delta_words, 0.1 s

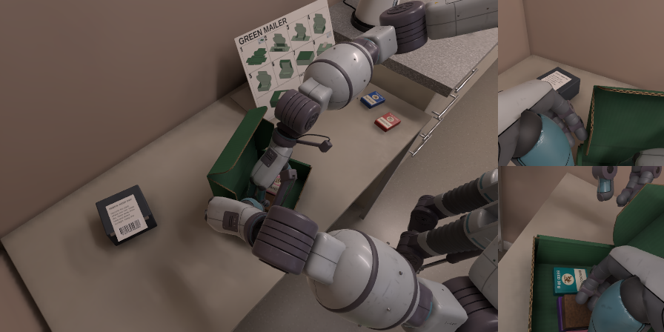R 73 761 464, 17 98 2, -81 15 -57, 47, tips 21 25 153, 29 92 155, 6 93 155. L -17 639 351, 18 82 55, 98 -12 -14, 38, tips 21 -28 153, 30 -87 154, 6 -87 154. Base. Camera 1628, 0 81 59, 100 0 0

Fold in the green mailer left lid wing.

R right 2 down 10 away 1 tipright 2 open 5t500500500i500500500m500509504 L left 30 down 6 near 24 cw 8 tipleft 1 open 1t500501500i500499500m500500500 B500500500
